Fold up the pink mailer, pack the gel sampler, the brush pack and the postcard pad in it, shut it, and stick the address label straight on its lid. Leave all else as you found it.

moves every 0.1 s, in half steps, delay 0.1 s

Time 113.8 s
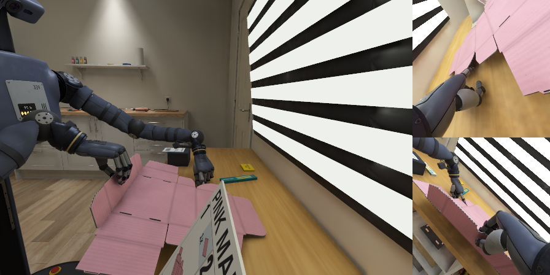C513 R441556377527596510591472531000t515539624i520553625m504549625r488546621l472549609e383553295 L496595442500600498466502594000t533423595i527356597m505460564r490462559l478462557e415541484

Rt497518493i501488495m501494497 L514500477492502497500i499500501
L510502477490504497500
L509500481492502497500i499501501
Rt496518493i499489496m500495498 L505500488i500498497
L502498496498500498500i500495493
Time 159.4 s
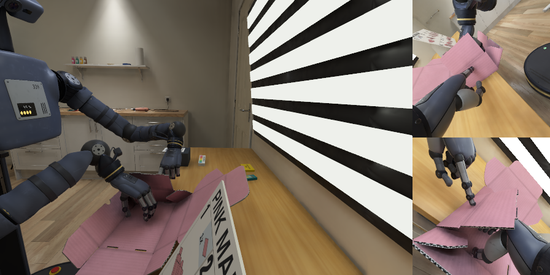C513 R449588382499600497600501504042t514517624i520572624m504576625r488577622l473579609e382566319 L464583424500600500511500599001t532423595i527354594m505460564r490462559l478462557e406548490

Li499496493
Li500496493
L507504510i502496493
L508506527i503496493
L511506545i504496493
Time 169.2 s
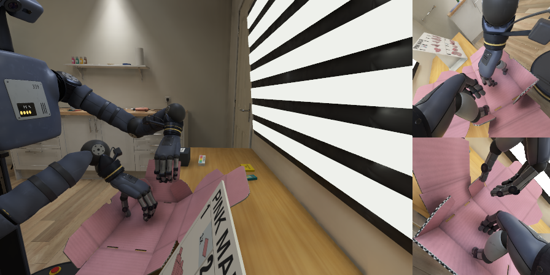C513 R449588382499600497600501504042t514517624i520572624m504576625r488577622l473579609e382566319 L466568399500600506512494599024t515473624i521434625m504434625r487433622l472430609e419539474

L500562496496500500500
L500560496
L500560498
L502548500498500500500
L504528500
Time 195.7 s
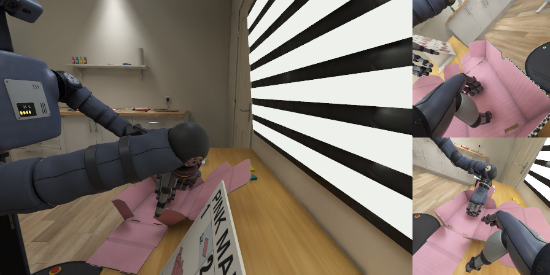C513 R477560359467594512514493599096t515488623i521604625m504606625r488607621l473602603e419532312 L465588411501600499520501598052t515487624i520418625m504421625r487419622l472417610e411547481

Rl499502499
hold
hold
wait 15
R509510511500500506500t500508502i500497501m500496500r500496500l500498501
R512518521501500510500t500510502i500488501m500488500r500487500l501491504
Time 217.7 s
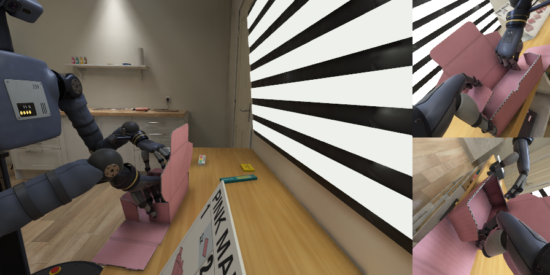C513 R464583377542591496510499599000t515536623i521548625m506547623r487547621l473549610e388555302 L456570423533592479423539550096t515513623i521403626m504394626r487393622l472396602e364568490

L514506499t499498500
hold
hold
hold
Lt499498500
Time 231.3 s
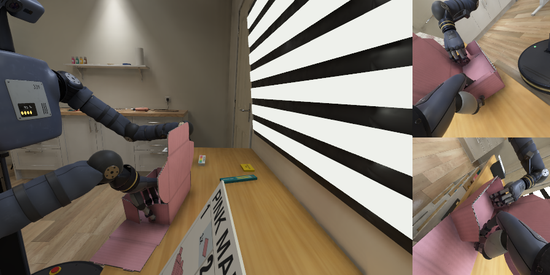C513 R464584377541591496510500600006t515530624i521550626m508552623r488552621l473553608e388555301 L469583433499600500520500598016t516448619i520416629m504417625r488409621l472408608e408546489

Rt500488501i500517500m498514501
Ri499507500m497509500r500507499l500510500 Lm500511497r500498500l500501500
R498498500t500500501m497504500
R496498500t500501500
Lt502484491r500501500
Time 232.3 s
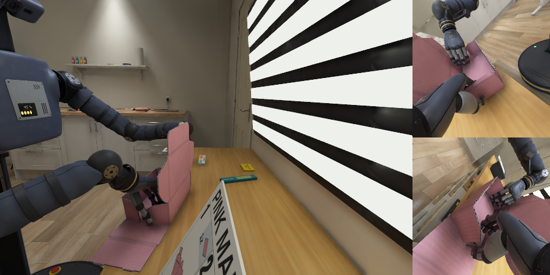C513 R463584377541591496510499600045t515514625i521575625m504575625r487575621l472578609e388555301 L469583434499600500520500598016t516448619i520416629m504418625r488413621l472409608e408546489

R478442502 Lt503483491r500504500l500500501
R474432502 Lr500507500
R474436502500504500500 Lr500505500
R476450504502510504500t500501500 Lr500497500
R480462505503516508500t500503500 Ll500501501
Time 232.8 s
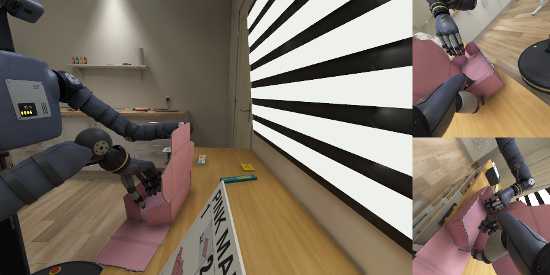C513 R458570377541591496511499599045t515515625i521575625m504575625r487575621l472578609e389552299 L469583434499600500519500598016t516448620i520417629m504418624r488416621l472408608e408546489

R483470509505524510500t500504500
R483474513505530512500 Lr500499500l500502501
R481476515505532514500 Lt502483491r500503500l500501500
R483476519505532514500
R485480521505532512500 Lm501511498r500502500
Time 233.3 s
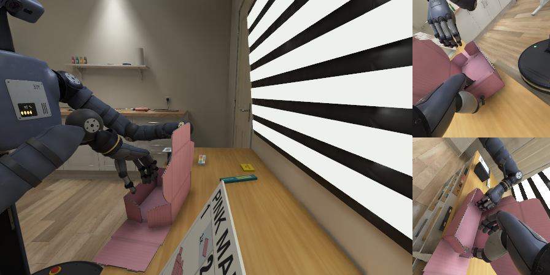C513 R452561380531595492533497594041t515518625i521575625m504575625r487575621l472578609e392553303 L469583434499600500519500598015t516448620i520417629m504418624r488412621l472411609e408546489

R488482523505532512500 Lm501511497r500498500l500498500
R490486525505530512500
R492488525505528512500 Lt501483490
R496492524505528510500 Lr500501500l500501500
R498494524503526510500 Lr500503500
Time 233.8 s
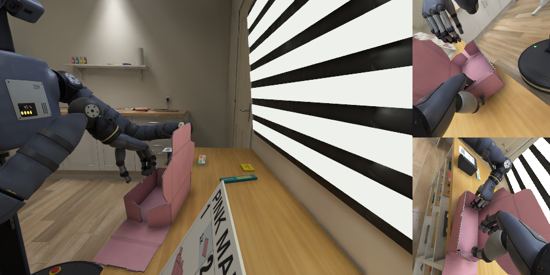C513 R449557386517598490559498581041t515518625i521575625m504575625r487575621l472578609e397556314 L469583434499600500519500598015t516448620i520417629m505419624r488412621l472410609e408546489

R498496524503522510500e511510545
R499498518502516506500 Lr500499500l500499500
R499500510502508502500
hold
R500500500500500500500 Lt502484491l500502501
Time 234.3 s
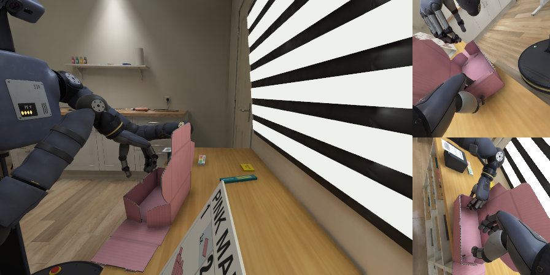C513 R448556391509599490572500569041t515518625i521575625m504575625r487575621l472578609e399558323 L469583434499600500519500598015t516448620i520417629m505419624r488413621l472409609e408546489

hold
R500500500t502501500i500502501m500501500 Lr500501500
Rt524513499i501513501m500510502r500503501
Rt546534488i503542492m499529503r499520501l498507499
Rt550554471i504553482m500561490r497543495l493522494 Lm500511497r500499500
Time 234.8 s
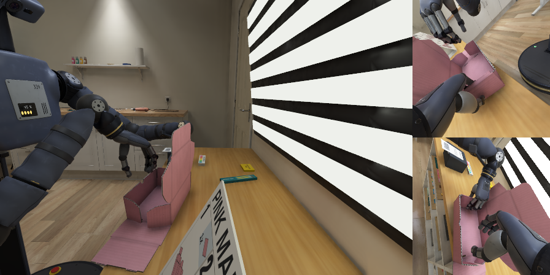C513 R448556391509599490572500569042t521521625i521579626m504577626r487576622l472578609e399558323 L469583434499600500519500598014t516447620i520417629m505419624r488413621l472412610e408546489

Rt527564457i504548476m500563479r496556483l490533486
Rt495557459m501545476r497543481l491534481
Rt484536473l495521485 Lr500501500
Rt491513490 Lr500502500
Rt495500502i501495505m500486511r500496503l500501499
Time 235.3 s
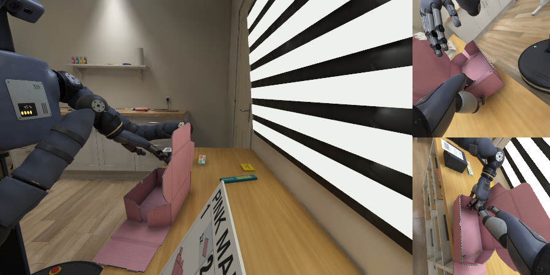C513 R448556391509599490572500569029t561600576i526639602m504650606r483637605l461618591e399558323 L469583434499600500519500598014t516447620i520417629m504419624r488412621l473412610e408546489

Rt496490512i502486511m500430520r502461517l502483511 Lr500499500
Rt487483517i503481514m501395488r505413501l508445513
Rt479481515i502479513m501411450r507407457l515421483
Rt479486509m501457441r506441439l513439456
Rt487492503i500490505r502484453l510474453 Lr500501500
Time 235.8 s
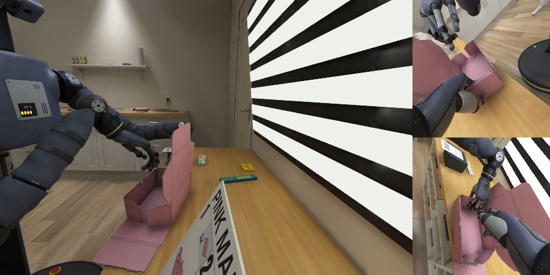C513 R448556391509599490572500569000t541585593i529617618m506542585r490541589l471548592e399558323 L469583434499600500519500598014t516447620i520417629m504419624r488412621l473412610e408546489

Rt496496500l504498475 Lr500502500
Rt500497502m500500496
Rt500498501 L500502500t501488494i500503500m500509498r500499500
Rl500500499 L500506500t500493497i501499500m500508498r500498500
Rt500499499 L500508500t500496498i501497499m500507498
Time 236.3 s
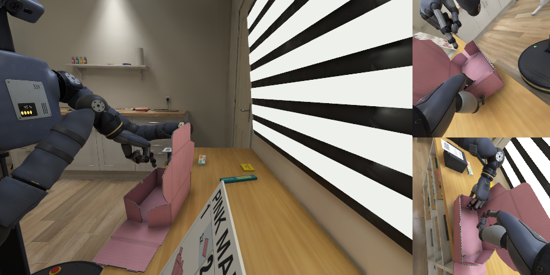C513 R448556391509599490572500569000t533578595i529610621m505540564r490537559l478538555e399558323 L469584434499600500519500598015t516448620i520417629m504419624r488413621l472412610e408546489

L500506500t500497498i501495499m500506498l500499500
L498504500t500497499i500495499m500505499r500501500
Li500494499l500499500
L500504500t500497499m500504499
Li500494499r500499500
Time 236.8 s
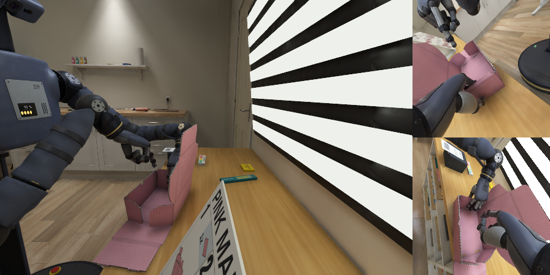C513 R448556391509599490572500569000t533578594i529610621m505540564r490537559l478538554e399558323 L469585434499600500520500598018t516450621i521415629m504419624r488413621l472411609e407546489

Lt500498499i500497499l500499500
Li500497499
Lr500501500
hold
Li500495499
R496500504500504502500 Lr500499500
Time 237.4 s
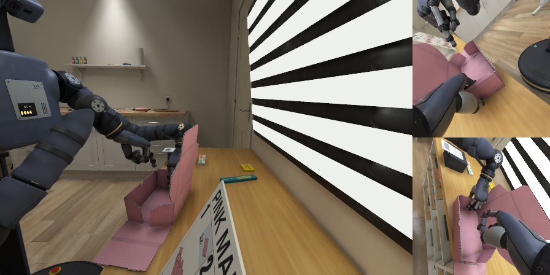C513 R448556391509599490572500569000t533578594i529610621m505540564r490537559l478538554e399558323 L469585433499600500520500598018t516450621i521415629m504418624r488413621l472411609e407546488

R489500517502512502500 L500504500
R484500529506520502500 Lm501504499
R481502539506528504500 Lr500501500
R481504547506532506500e511502541
R484504555508532505500e527488534
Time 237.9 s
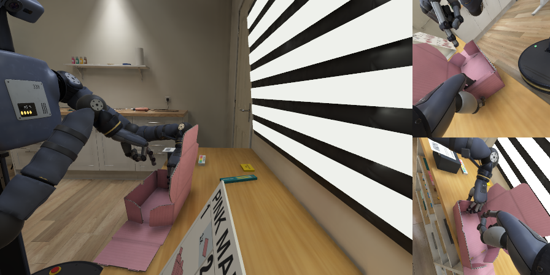C513 R444557398505600493583500556000t533578594i529610621m505540564r490537559l478538554e399560330 L469585433499600500520500598018t516450621i520415629m505419623r488412621l472411609e407547488

R488506559508534503500e533480534 Lr500499500
R491508563508534505500e535478540
R493510565506534506500e533476544 L500504502
R497516564504532504500e534474548 Lr500501500
R500522562502530500500e526478548
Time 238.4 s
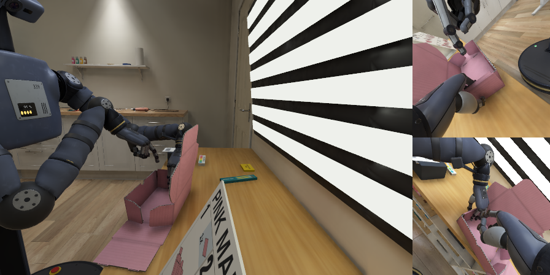C513 R441560417500600499597501524000t533578594i529610621m505540564r490537559l478538554e409554343 L469585433499600500520500598018t516450621i520415629m505419623r488412621l472411609e407546488

R504526558502528500500
R505522546502522500500e507490544
R502514524 L498504500r500499500
Lt500498499
R500500500500500500500
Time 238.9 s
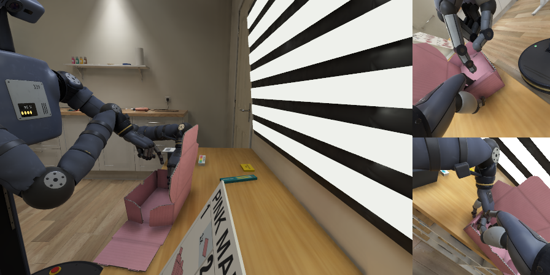C513 R442564426500600500600500509000t533578594i529610621m505540564r490537559l478538554e411552351 L469585433499600500520501598018t516450621i520415629m505419623r488413621l472411609e407547488

Lm500503500
Lr500501500
R500502500
R500506500
R500510500 Lr500499500
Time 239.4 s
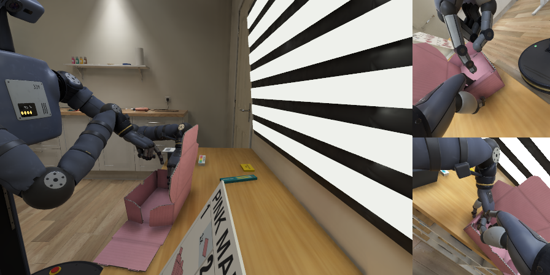C513 R442564426500600500600500509000t533578594i529610621m505540564r490537559l478538554e411552352 L469585433499600500519500598018t516451621i520415629m505419623r488413621l472411609e407547488

R500512500
R502512498
R502512498 Lr500501500
R500512500
R500510502
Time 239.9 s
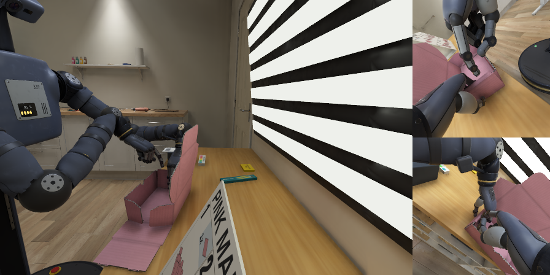C513 R442568426500600500600500509000t533578594i529610621m505540564r490537559l478538554e410553351 L469585433499600500519500598018t516451621i520415629m505419623r488413621l472411609e407547488

R500506502 Lr500499500
hold
L500504500
Lr500501500
R500502500
R500508498
R500512498 Lr500499500
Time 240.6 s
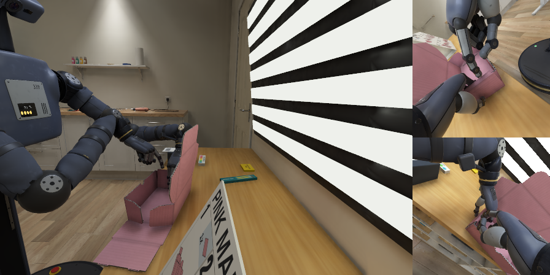C513 R442569426500600500600500509000t533578594i529610621m505540564r490537559l478538554e409553350 L469585433499600500519500598019t516451621i520415629m505419623r488413621l472411609e407547488

R500514498
R500516500
R502518500500500502500i500499501 Lr500501500
R504520498i500498501
R504522498i500497502
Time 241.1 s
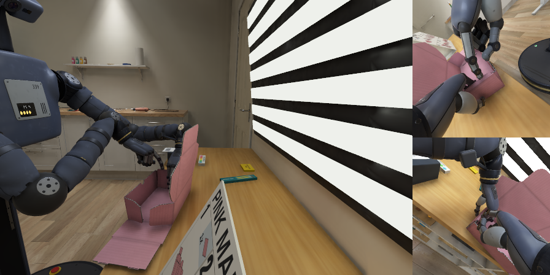C513 R442571426502600501600498509000t533578594i529612620m505540564r490537559l478538554e409554349 L469585433499600500519500598019t515451621i520414629m505419623r488412621l472411609e407547488

R504522498 L502506500t501496499m500502500r500499500
R504522498i500495502
R506522496i500497501 L502506500500500500500
R506524496i499496501 Lt502496498r500501500
Ri498495502
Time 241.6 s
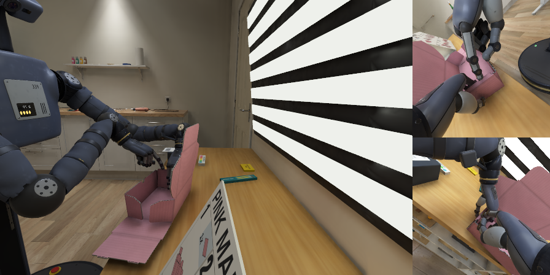C513 R442571426504600502599496509000t533578594i530613620m505540564r490537559l478538554e408555348 L469586434500600500519500598019t515451622i520414629m505420623r488412621l472411609e407547488

R506524496i497493503
R506526496i497492503
Ri497491503 Lr500499500
hold
Ri497490504 L502506500
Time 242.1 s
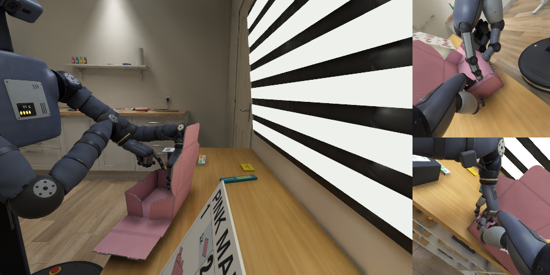C513 R442572427505600503599495510000t533578594i530613620m505540564r490537559l478538554e408555348 L469586434500600500519500598019t515452621i520414629m505421623r488413621l472411609e407547488

Ri497491504 Lr500501500
Ri497490504
R504526496i497489504
R504528496 Lr500499500
Ri497488504 L504506500
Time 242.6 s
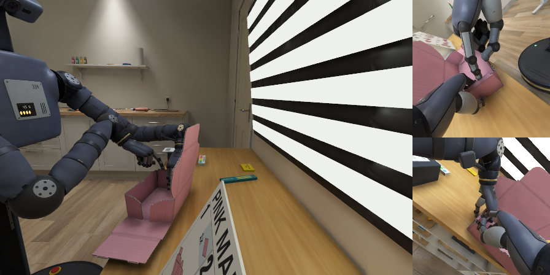C513 R442572427505600503599494509000t533578594i529612621m505540564r490537559l478538554e408555348 L469586434500600500519500598018t515451621i520414629m505421623r488413621l472411609e407547489

hold
Ri498488504 Lr500501500
Ri499488504
Ri499487504
L504506498r500499500
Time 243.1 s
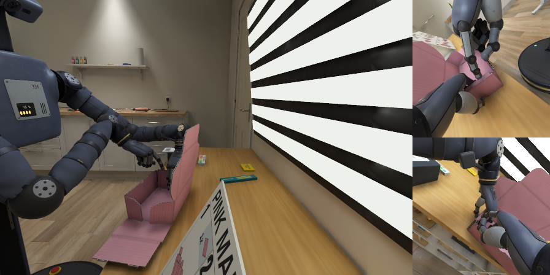C513 R442572427506600503599494509000t533578594i528611621m505540564r490537559l478538554e408555348 L469586434500600500519500598018t516451621i520414629m505421623r488413621l472411609e407547488

Ri499487504
R502528496
Ri500487504 Lt501494498i500499500m500502500r500501500
Ri500486504 Lt503482491i500507500m500506499r500503500l500501500
Lt504477487i500511500m500507498
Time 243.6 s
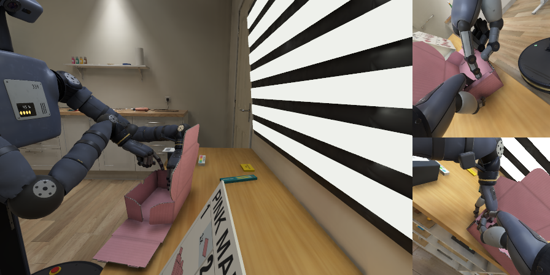C513 R442572426506600503599494509000t533578594i527611621m505540564r490537559l478538554e408555348 L469587434500600500519500598018t516451621i520414629m505421623r488412621l472411609e407547488

Ri500486504 Li500510499m500507498r500500501
Ri501486504 Li500506499m500508498r500498500
Lt503480489r500499500
Ri502486504 L502502496t503479489i500507498m500512497r500505499l500503501
Lt503473488i500513495m500518496
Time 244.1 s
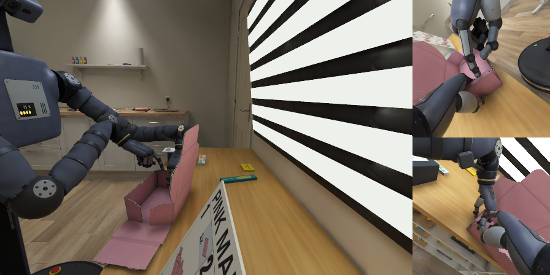C513 R442572426506600503599494508000t533578594i527610621m505540564r490537559l478538554e408555348 L469587434500600500519500598009t516447620i520422628m505423623r488413622l472412609e407547488

Ri502486504 Li500514495m500518496r500506500
Lt504473486i500511496r500506500
Lt505471483i500507498r500506500l500499500
Ri501485504 Lr500506500
Lr500505500
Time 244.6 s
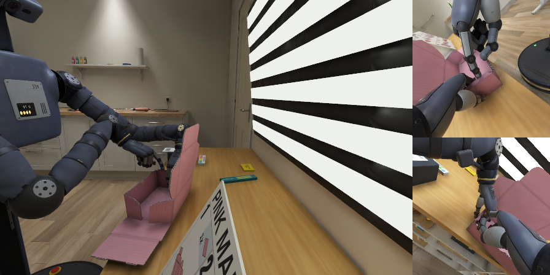C513 R443572426506600503599494508000t533578594i529610621m505540564r490537559l478538554e408555348 L469586434500600500519500598003t515446622i521427625m504427624r488422621l472414610e407547489

Lm500515495r500505499l500499500
hold
Lr500501500
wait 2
R500532496
R500538496i500484504
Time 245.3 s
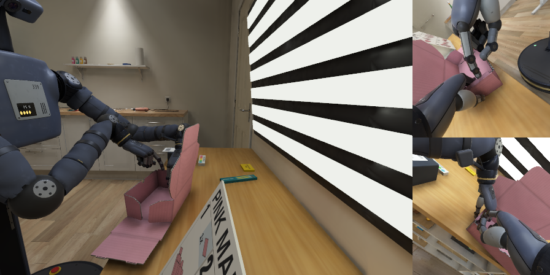C513 R443572426506600503599494508000t533578594i530611621m505540564r490537559l478538554e408555348 L469586434500600500520500598003t515446622i521426625m504427624r488426621l472413610e407547489

R500540496
Li500507499
R502538496i498482505
R502540496
R500540494i497482505
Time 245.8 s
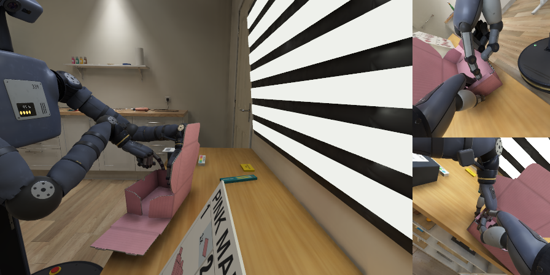C513 R442572427508600504599492509000t533578594i531612620m505540564r490537559l478538554e407556347 L469586435500600500519500598004t515446622i521427625m504428624r488426621l472413610e407547489

R499542492i496481506 Lr500500499
Li500506499
Ri495480506 Lm501514495r500501500
R503540492i494478507 Lm501515494r500503500
R503542492i494477507
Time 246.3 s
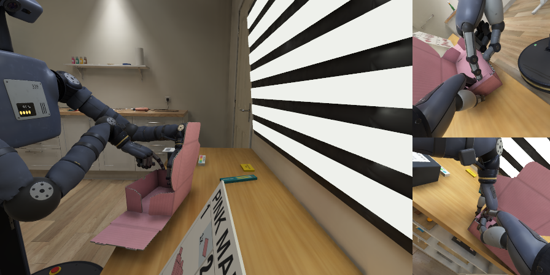C513 R442573427508600505599491509000t533578594i532615619m505540564r490537559l478538554e407556347 L469586435500600500519500598004t515446622i521427625m504428624r488426621l472413610e407547489

Ri494476507 Lr500500501
R505542492 Lr500498500
Ri494474507
Ri494474507 Lt505470482
Ri494473507 Lr500503500
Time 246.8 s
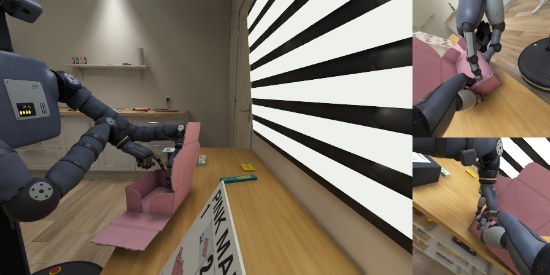C513 R442573427509599505599491510000t533578594i530615619m505540564r490537559l478538554e406556347 L469586435500600500519500598004t515446622i521427625m504428624r488425621l472413610e407547489

R505536490488502523500i494472507 Lr500504500
R505530492486502525500i494471507 Lr500503500
R505524492486502527500i495471507 Lr500498500
R504520494486500529500i497472506
R504516494488500529500
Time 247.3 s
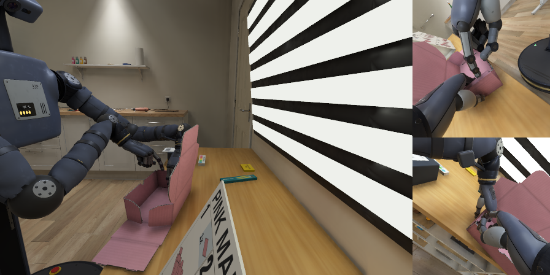C513 R443571426505600502599495509000t533578594i525609622m505540564r490537559l478538554e408555348 L469586434500600500520500598003t515445622i521426625m504427624r488426621l472413610e407547488

R502514494488500527500 Lr500503500l500499500
R500512494490500523500i499476504e511488515 Lt504472483r500505499
R498510494491500521500i499477504 Lr500503500
R496512494i499478504e508490505 Lr500499500
R496514494i499479504
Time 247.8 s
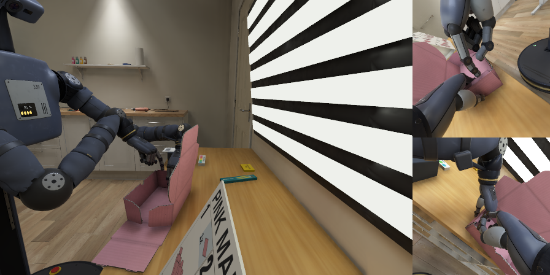C513 R444569426495600498599505509000t533578594i527606623m505540564r490537559l478538554e411552351 L469586434499600500520500598003t516445622i521426625m504427624r487426621l473412609e407547488

R496516494495500510500
Lt504473484r500503499
R494514498
R496492498i499482503e518482505
R496466498i499483503e540456501
